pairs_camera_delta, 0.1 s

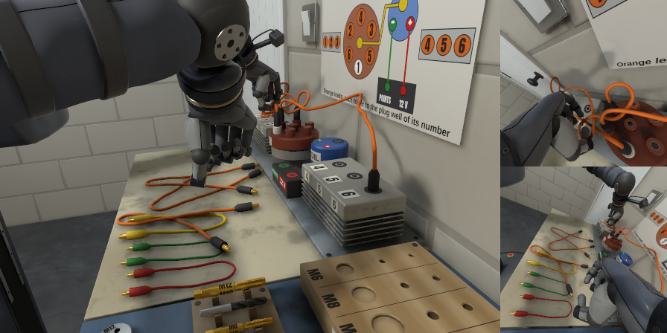R -59 17 447, -11 91 40, 13 -38 91, 11, tips 17 28 107, 17 66 107, 6 43 74, -10 40 66, -21 39 59. L 54 -142 851, 16 92 35, -52 38 -77, 9, tips 17 -30 107, 18 -65 107, 6 -43 75, -10 -40 66, -21 -39 59. Base. Camera 321, -6 -93 -37

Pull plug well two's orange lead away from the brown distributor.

R: position x=+0 y=+0 z=+0 thumb thumb_x=+0 thumb_y=-1 thumb_z=+0 index index_x=+0 index_y=-1 index_z=+0 middle middle_x=+0 middle_y=+0 middle_z=+0 ring ring_x=+0 ring_y=+0 ring_z=+0 little little_x=+0 little_y=+0 little_z=+0 | L: position x=+0 y=+0 z=+0 grip=-2 thumb thumb_x=+0 thumb_y=-2 thumb_z=+0 index index_x=+0 index_y=+2 index_z=+0 middle middle_x=+0 middle_y=+0 middle_z=+0 ring ring_x=+0 ring_y=+0 ring_z=+0 little little_x=+0 little_y=+0 little_z=-1 | base forward=+0 left=+0 turn_left=+0.0
